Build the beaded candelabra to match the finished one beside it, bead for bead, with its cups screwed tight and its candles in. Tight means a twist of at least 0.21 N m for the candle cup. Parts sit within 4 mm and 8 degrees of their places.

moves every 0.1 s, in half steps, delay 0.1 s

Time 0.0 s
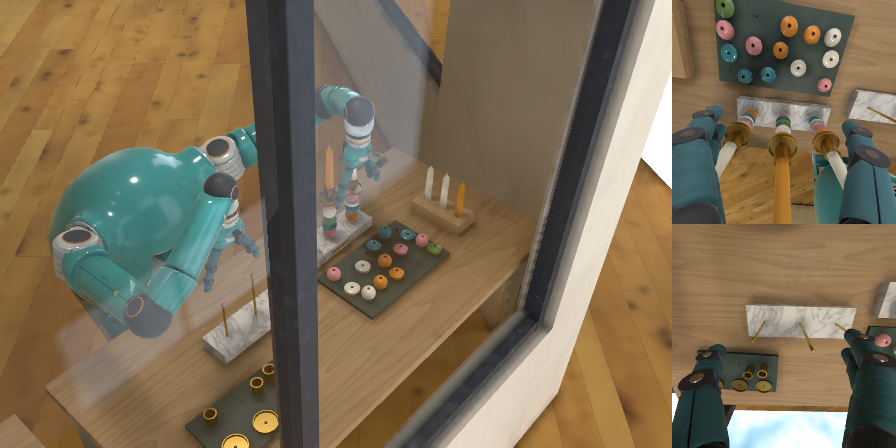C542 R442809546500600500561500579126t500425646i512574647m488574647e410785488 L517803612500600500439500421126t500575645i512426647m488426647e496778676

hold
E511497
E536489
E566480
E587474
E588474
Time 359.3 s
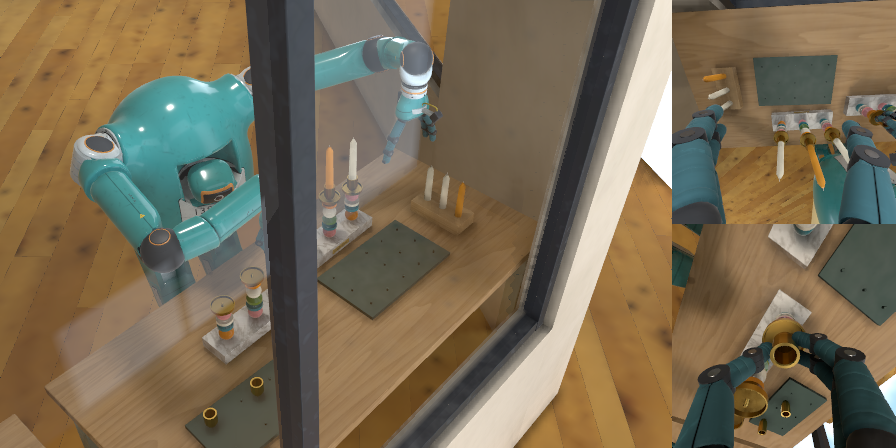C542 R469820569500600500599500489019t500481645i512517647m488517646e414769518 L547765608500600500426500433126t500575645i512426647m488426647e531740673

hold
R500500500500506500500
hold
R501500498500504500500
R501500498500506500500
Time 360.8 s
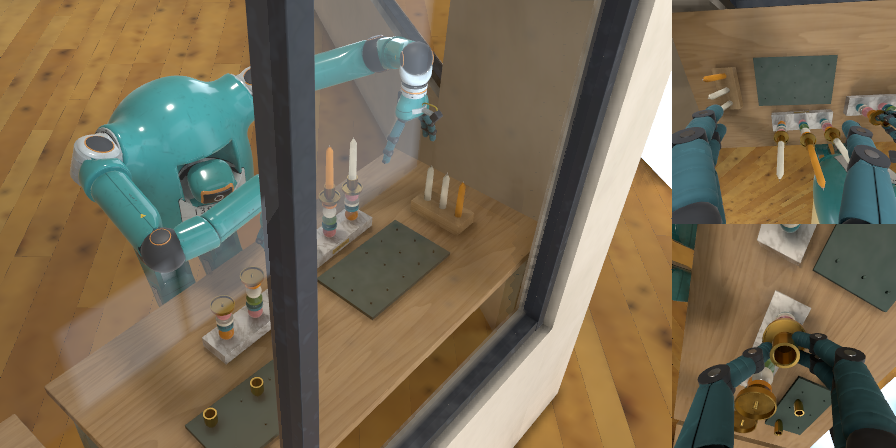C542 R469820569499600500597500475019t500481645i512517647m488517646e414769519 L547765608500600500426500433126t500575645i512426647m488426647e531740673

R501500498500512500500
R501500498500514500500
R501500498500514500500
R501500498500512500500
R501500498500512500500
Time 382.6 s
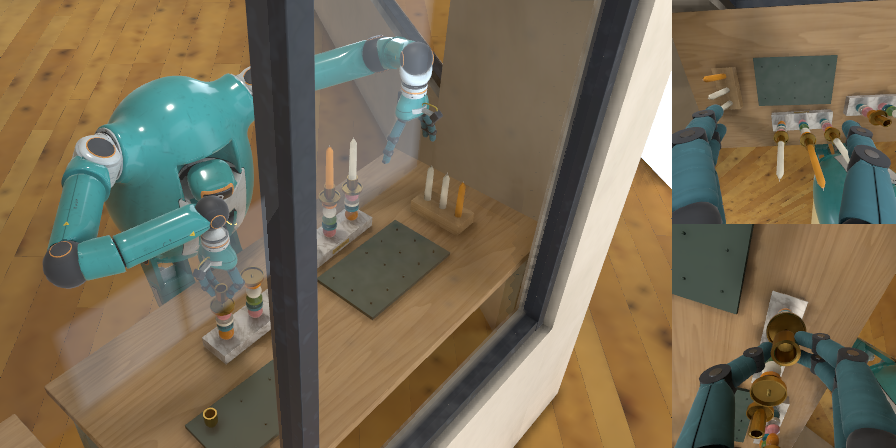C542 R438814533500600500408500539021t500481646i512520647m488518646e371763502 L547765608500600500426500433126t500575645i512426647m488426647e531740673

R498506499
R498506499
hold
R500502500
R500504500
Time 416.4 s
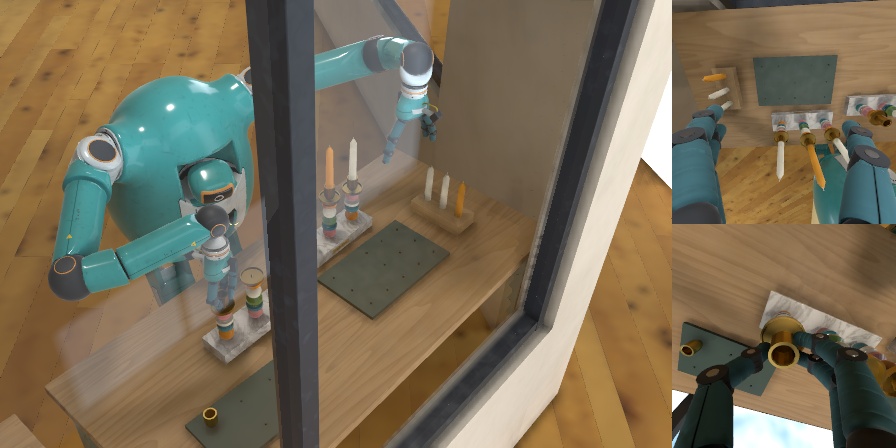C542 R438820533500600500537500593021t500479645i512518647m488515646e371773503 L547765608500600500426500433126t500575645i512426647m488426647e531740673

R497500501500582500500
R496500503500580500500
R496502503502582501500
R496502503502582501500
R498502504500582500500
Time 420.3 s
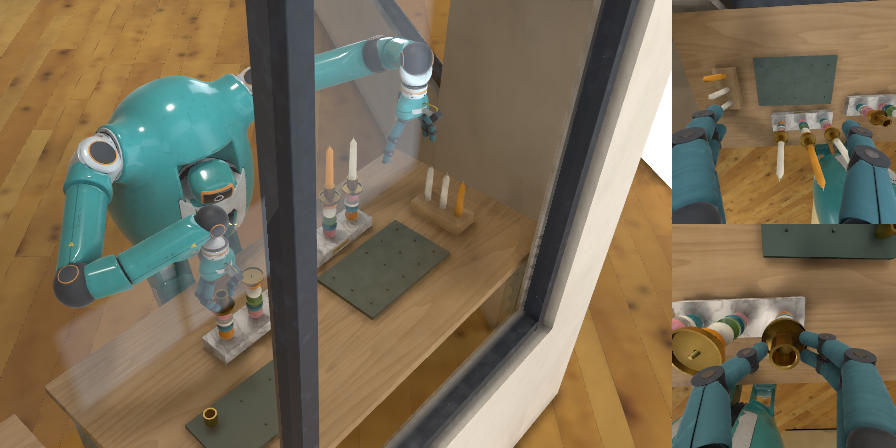C542 R438821534500600500436500423034t500474645i512525646m488525647e371779504 L547765608500600500426500433126t500575645i512426647m488426647e531740673

R500500500500404500500
R498500499500396500500
R500500500500394500500
R500500500502394501500
R500500500502396501500e498490499
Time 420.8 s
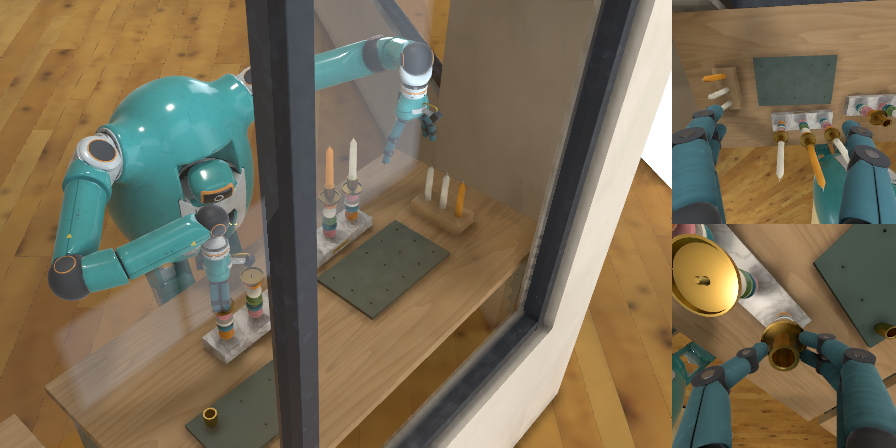C542 R438821534500600499521500402034t500474645i512525646m488525647e371772503 L547765608500600500426500433126t500575645i512426647m488426647e531740673

R500500500501394498500
R500500500501394498500
R500502500500394500500
R500500500500396500500
R499498502500396500500
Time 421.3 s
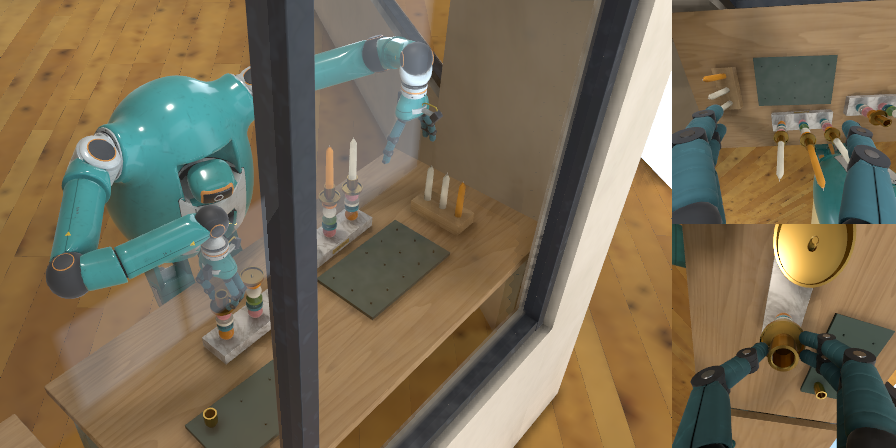C542 R438821534500600500594500465034t500474645i512525646m488525647e370771502 L547765608500600500426500433126t500575645i512426647m488426647e531740673

R500498500500394500500
R500500500500394500500
R500502500500394500500
R500500500500394500500
R500500500500396500500
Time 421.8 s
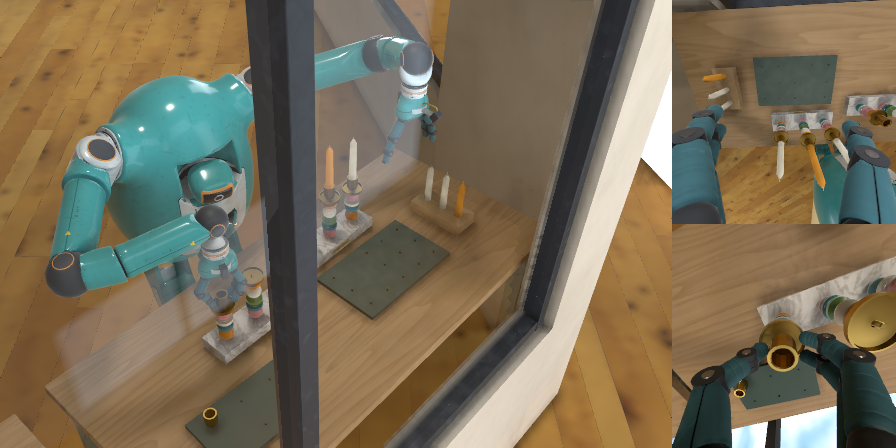C542 R438821534500600500580500561034t500474645i512525646m488525647e370770502 L547765608500600500426500433126t500575645i512426647m488426647e531740673

R500500500500396500500
R501500498500394500500
R501500498500394500500
R500500500500394500500e501488498
R500498500500394500500
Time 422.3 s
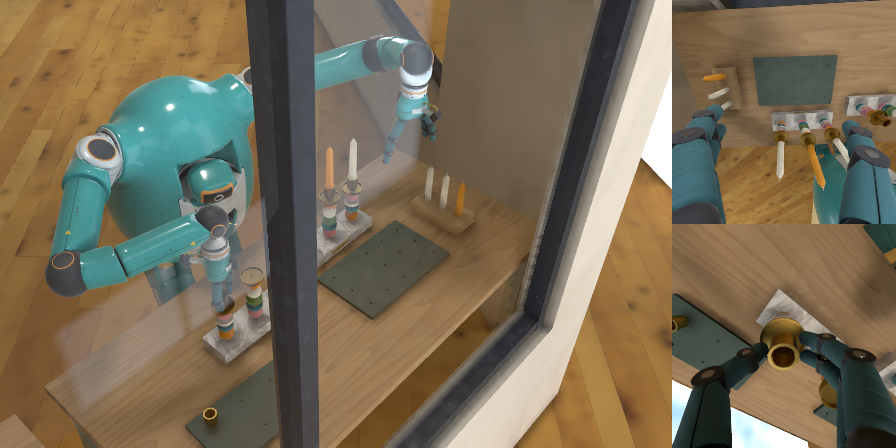C542 R438821533500600500492500600034t500474645i512525646m488525647e370770502 L547765608500600500426500433126t500575645i512426647m488426647e531740673

R500498500500396500500
R500500500500394500500
R500500500500394500500
R499500502500394500500
R499500502500396500500
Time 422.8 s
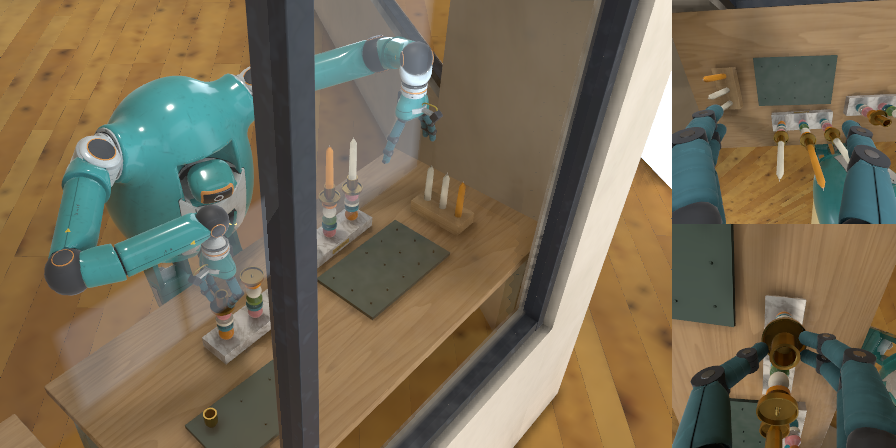C542 R438820533500600500412500547034t500474645i512525646m488525647e370768502 L547765608500600500426500433126t500575645i512426647m488426647e531740673

R500500500500394500500
R501500498500418500500
R500500500500460500500
hold
hold
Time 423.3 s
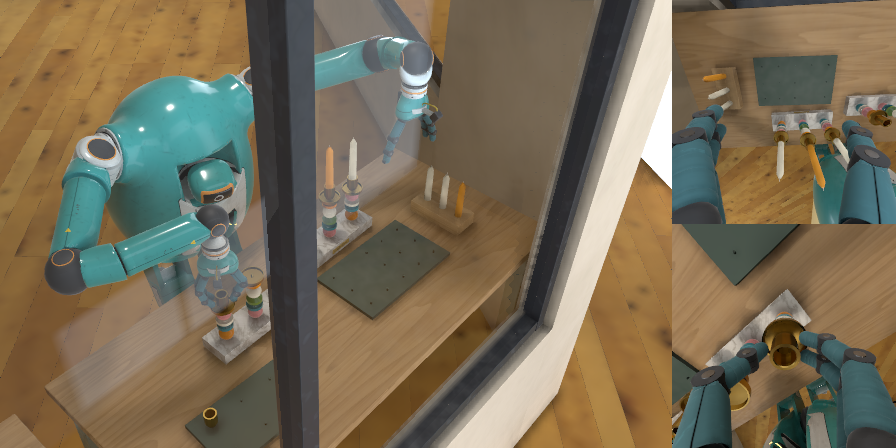C542 R438820534499600500402499481034t500474645i512525646m488525647e371768502 L547765608500600500426500433126t500575645i512426647m488426647e531740673

hold
Rt500505500i500495500m500495500
hold
Rt500505500
Rt500505500i500495500m500495500
Rt500500499i500495500m500495500
Rt500499500i500500501m500495500
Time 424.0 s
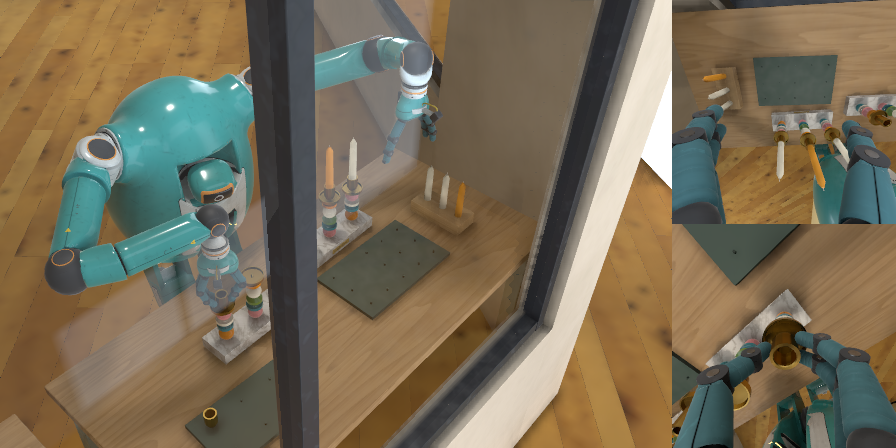C542 R438820534500600500402500482024t500479646i512520647m488519647e371768502 L547765608500600500426500433126t500575645i512426647m488426647e531740673

Rt500504499i500498499m500499499
Rt500511497i500494498m500496498
Rt500514496i500491497m500494498
Rm500493498
Ri500491497
R498500499500514500500m500492498
R498502499500538500500t500512496
R498502499500554500500i500491497
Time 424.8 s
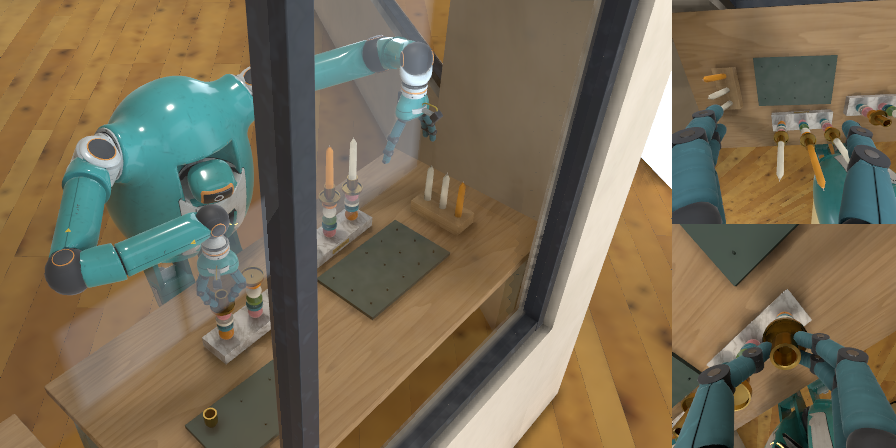C542 R438821534500600500401500486021t500480645i512519647m488518646e371768502 L547765608500600500426500433126t500575645i512426647m488426647e531740673

R498502499500558500500t500514495i500490497m500491497
R498502499500558500500t500515494i500489496m500490496
R498502499500558500500
R500500500500558500500t500516494i500489496
R500500500500558500500
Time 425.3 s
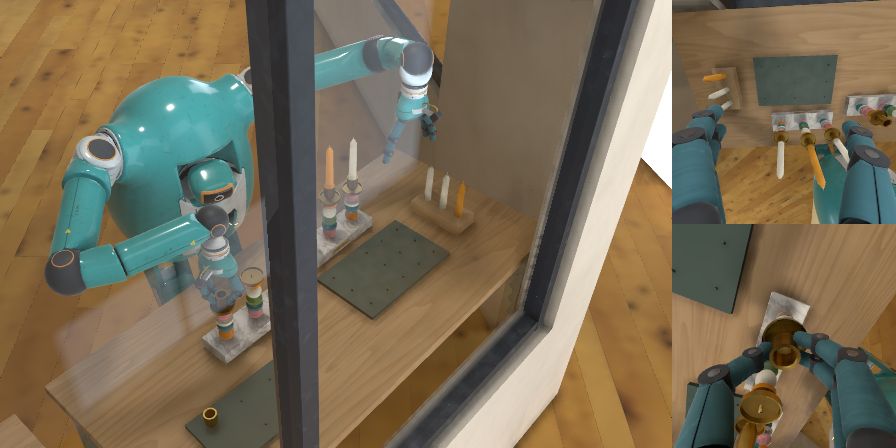C542 R438821533500600500408500539021t500480645i512518646m488517646e370769502 L547765608500600500426500433126t500575645i512426647m488426647e531740673

R498502499500560500500
R498502499500560500500
R498502499500558500500
R499502502500558500500
R499502502500558500500
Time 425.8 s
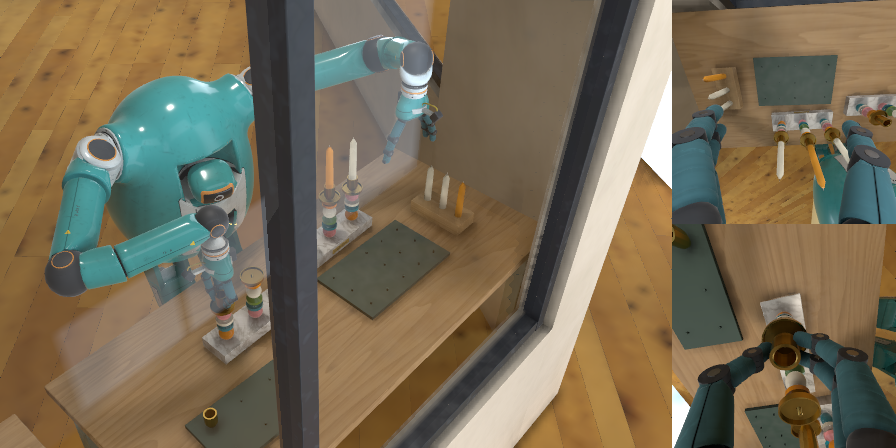C542 R438821533500600500442500582020t500480645i512518646m488517646e370769502 L547765608500600500426500433126t500575645i512426647m488426647e531740673

R499502502500558500500
R499500502500560500500
R499500502500560500500
R499500502500558500500
R499500502500558500500
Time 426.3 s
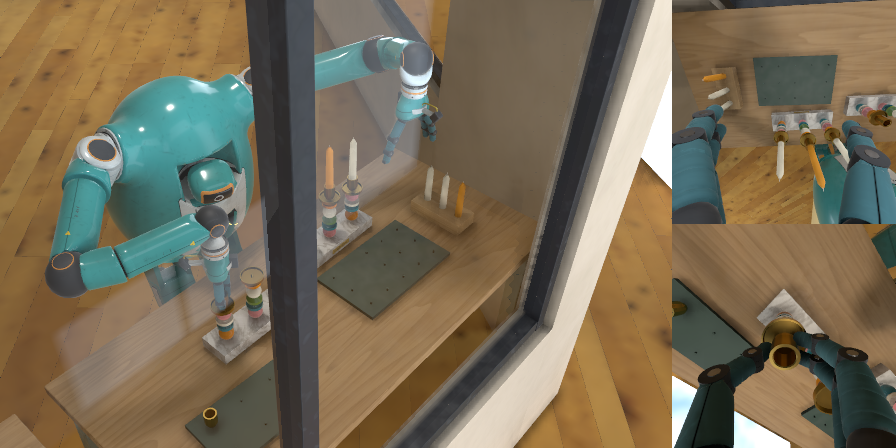C542 R438821533500600500495500600020t500480645i512518646m488517646e370770502 L547765608500600500426500433126t500575645i512426647m488426647e531740673

R499500502502558501500
R499500502502558501500
R499502502500558500500
R499502502500558500500
R499502502500560500500
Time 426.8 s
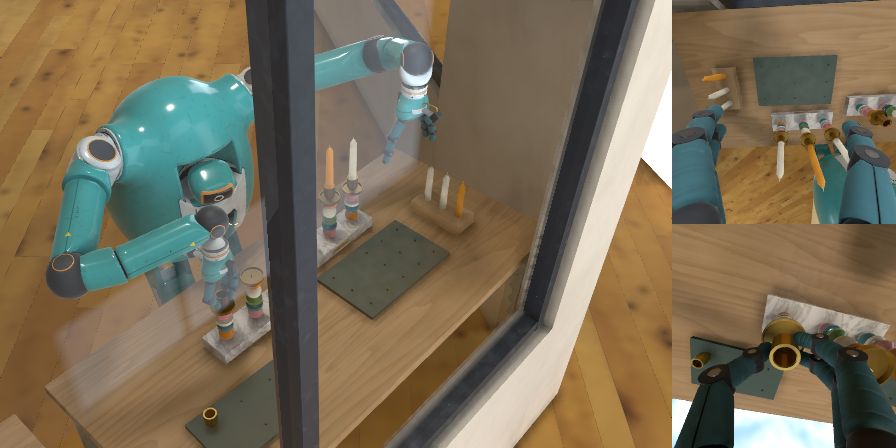C542 R437821533500600500548500588020t500480645i512518646m488517646e370771502 L547765608500600500426500433126t500575645i512426647m488426647e531740673

R499502502500560500500
R499500502500558500500
R501500503500558500500
R501502503500558500500
R501500503500560500500
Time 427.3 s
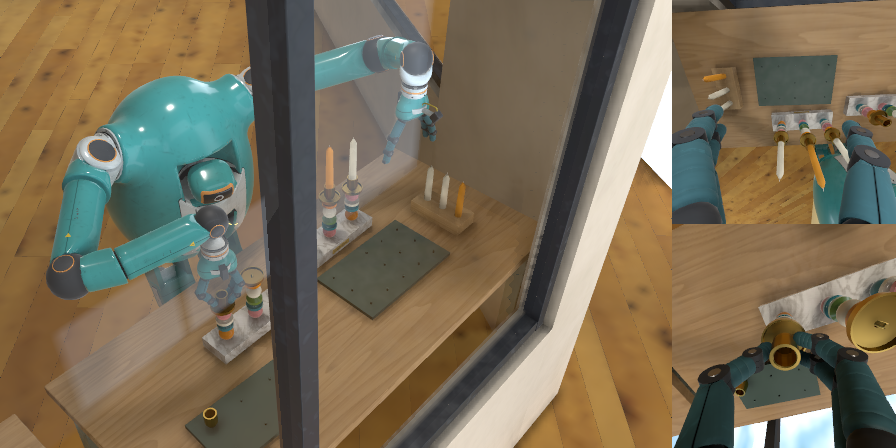C542 R437821533500600500588500548020t500480645i512518646m488517646e370772502 L547765608500600500426500433126t500575645i512426647m488426647e531740673

R502500501500560500500
R502500501500560500500
R502500501500558500500
R502500501500558500500
R502500501500558500500
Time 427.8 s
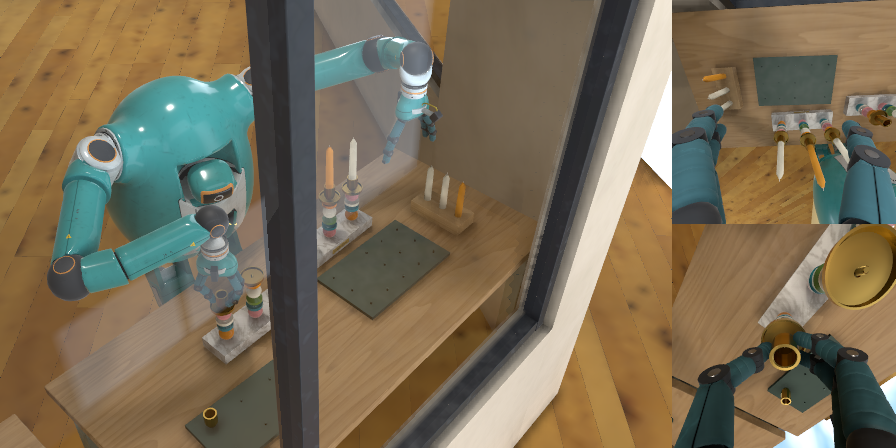C542 R437821533499600500600501494020t500480645i512518646m488517646e371773503 L547765608500600500426500433126t500575645i512426647m488426647e531740673

R502502501498560499500
R502502501498560499500
R502502501500558500500
R502502501500558500500
R502500501500560500500
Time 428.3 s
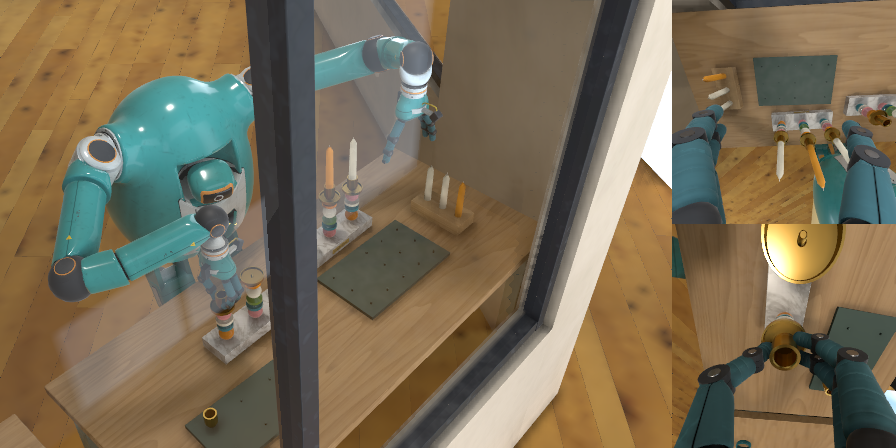C542 R437821534499600500582500442020t500480645i512518646m488517646e371774503 L547765608500600500426500433126t500575645i512426647m488426647e531740673

R500500500500560500500
R500502500500560500500
R500500500498560499500
R501500498498560499500
R501502498500550500500
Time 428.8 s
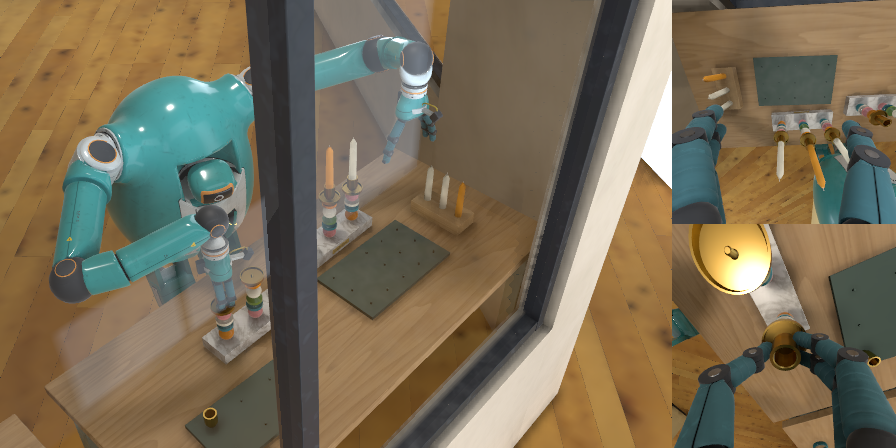C542 R437821534499600500538500408020t500481645i512518646m488518646e371775503 L547765608500600500426500433126t500575645i512426647m488426647e531740673

R501502498500534500500
R501502498500524500500
R500502500500522500500
R500500500500522500500
R501500498500520500500
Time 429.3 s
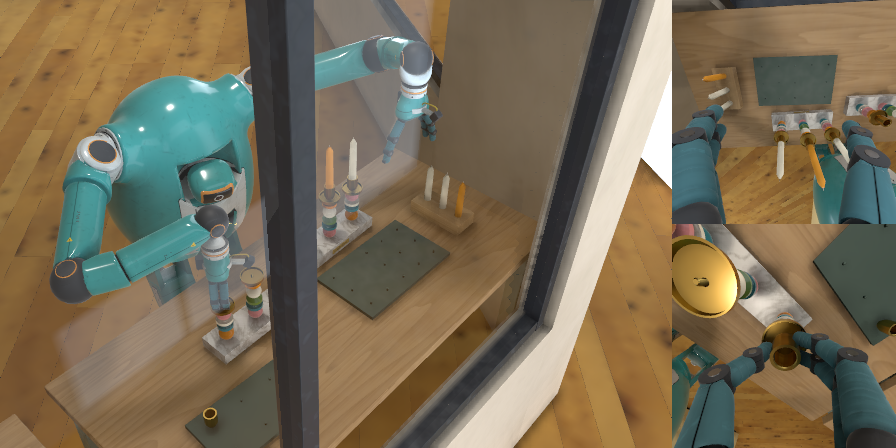C542 R438821534500600500507500400020t500481645i512518646m488518646e371776503 L547765608500600500426500433126t500575645i512426647m488426647e531740673

R501502498500520500500
R500502500500520500500
R500502500500520500500
R501500498500520500500
R500500500500520500500
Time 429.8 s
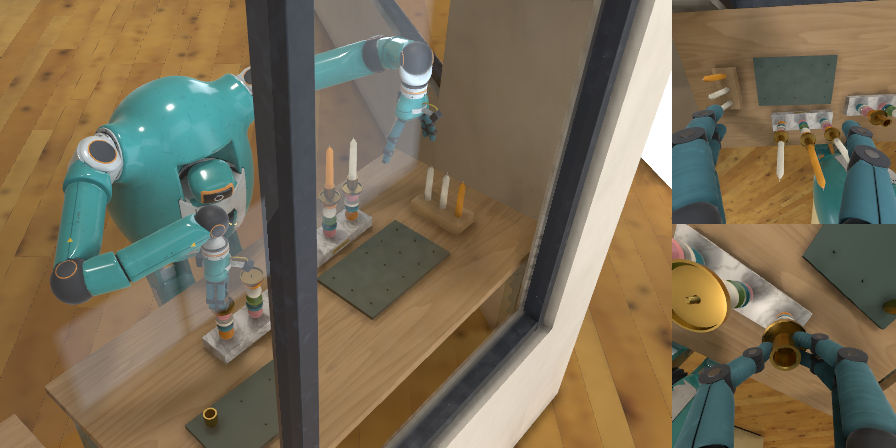C542 R438821534500600500488500401020t500481645i512518646m488518646e371776503 L547765608500600500426500433126t500575645i512426647m488426647e531740673

R500502500500522500500
R500502500500522500500
R500502500500520500500
R500502500500520500500
R498502499500520500500
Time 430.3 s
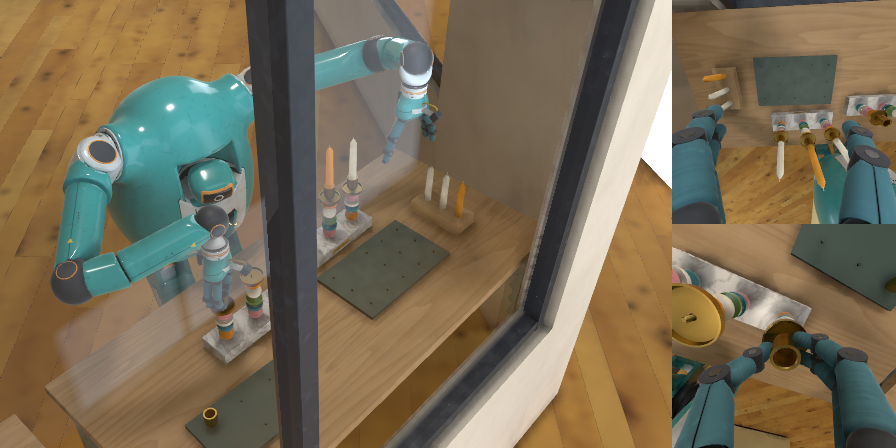C542 R438821534500600500470500405020t500481645i512518646m488518646e371777503 L547765608500600500426500433126t500575645i512426647m488426647e531740673

R498500499500520500500
R500500500500522500500
R500502500500522500500
R498502499500520500500
R498502499500520500500
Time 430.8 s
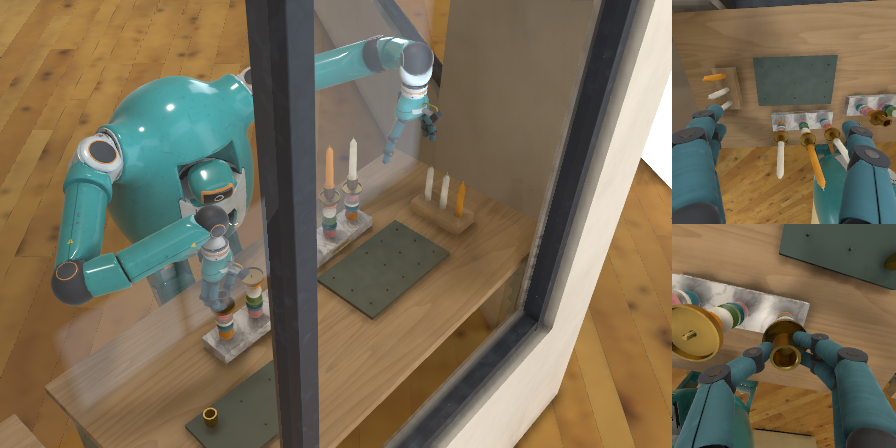C542 R438821534500600500453500412020t500481645i512517646m488518646e371777503 L547765608500600500426500433126t500575645i512426647m488426647e531740673

R498500499500522500500
R500500500500494500500
hold
hold
hold
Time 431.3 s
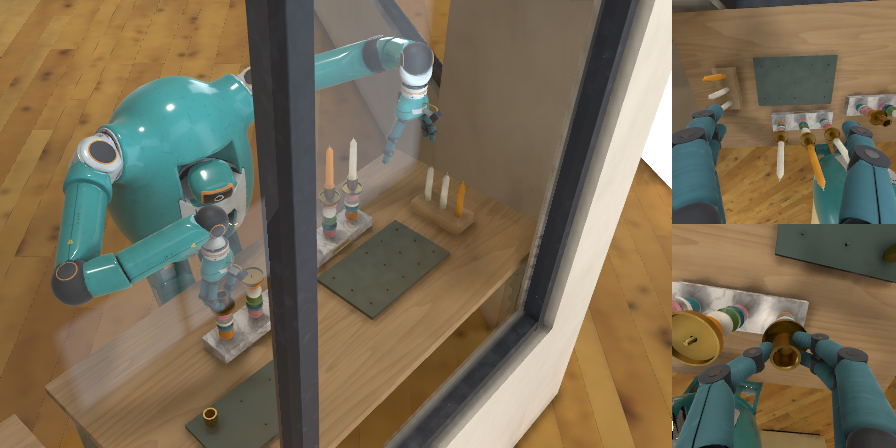C542 R438821534500600500449500414020t500481645i512518646m488518646e371777503 L547765608500600500426500433126t500575645i512426647m488426647e531740673

hold
Rt500509497i500494498m500493498
Rt500502500i500499500m500499500
Rt500499500i500501500m500501500
Rt500497500i500502500m500503500
Rt500496500i500503500m500504500
Rt500495500i500505500m500505500
Ri500505500
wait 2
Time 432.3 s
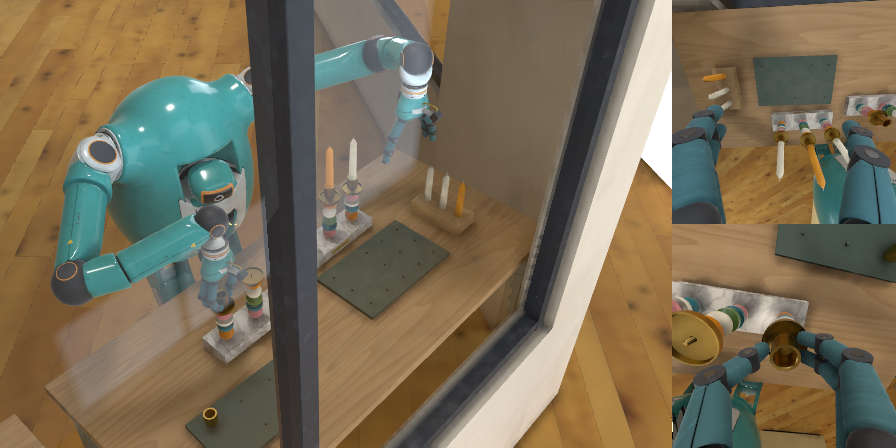C542 R438821534500600500449500414032t500475646i512523646m488524646e371777503 L547765608500600500426500433126t500575645i512426647m488426647e531740673

hold
R500498500
R500494500e499488497
R501492498500482500500e498472495
R500496500500442500500
R500498500500408500500
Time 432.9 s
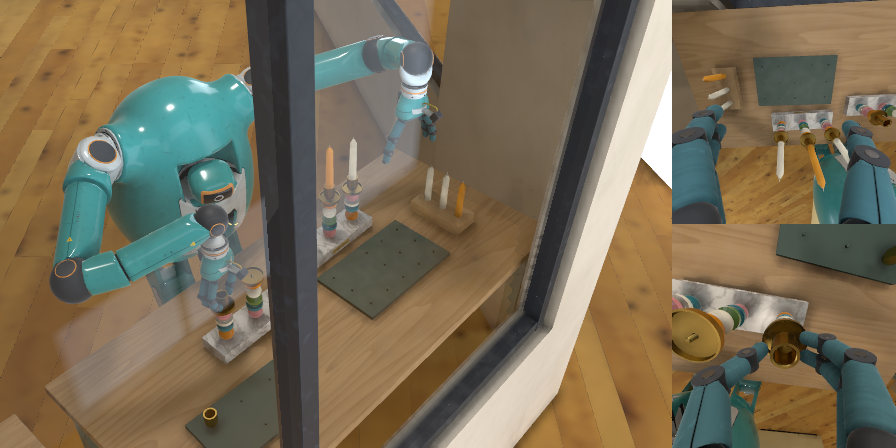C542 R438820534500600500454500411034t500474646i512525646m488525646e371774503 L547765608500600500426500433126t500575645i512426647m488426647e531740673

R500500500500394500500e498490499
R500500500500392500500
R498500499500392500500
R498502499500392500500
R500500500500392500500
